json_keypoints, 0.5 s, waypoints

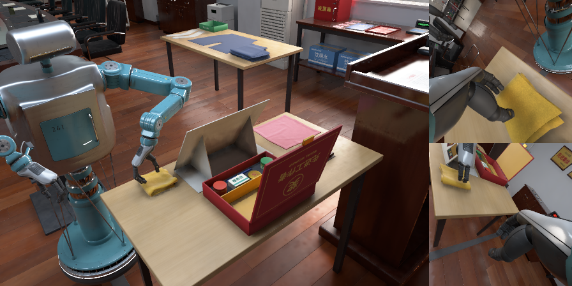R 419 -162 142, 0 1 -100, 82 57 0, 35, tips 15 22 125, 21 72 125, 4 72 125. L 433 184 63, 15 25 -96, 3 96 26, 50, tips 15 -14 125, 21 -79 125, 4 -80 126. Base. Camera 1433 -224 854, -68 50 -53, 62 79 -5
{"right": {"points": [419.4, -163.2, 261.5, 396.6, -178.0, 141.5, 441.7, -146.8, 141.6], "thumb": [15.4, 22.1, 124.6], "index": [21.0, 71.8, 125.0], "middle": [3.9, 72.0, 125.0]}, "left": {"points": [414.6, 153.2, 178.1, 434.1, 217.5, 72.6, 431.9, 149.6, 54.3], "thumb": [15.1, -14.0, 124.6], "index": [21.5, -78.8, 125.2], "middle": [3.7, -79.8, 125.7]}, "base": [0.0, 0.0, 0.000]}

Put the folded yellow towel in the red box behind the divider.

{"right": {"points": [419.8, -163.2, 261.6, 396.9, -178.0, 141.5, 442.0, -146.8, 141.6], "thumb": [15.3, 21.4, 124.8]}, "left": {"points": [417.6, 130.8, 138.5, 436.6, 195.1, 33.1, 435.0, 127.4, 14.8], "thumb": [15.1, -14.1, 124.6], "index": [21.5, -78.9, 125.1], "middle": [3.7, -79.3, 126.0]}, "base": [0.0, 0.1, 0.000]}
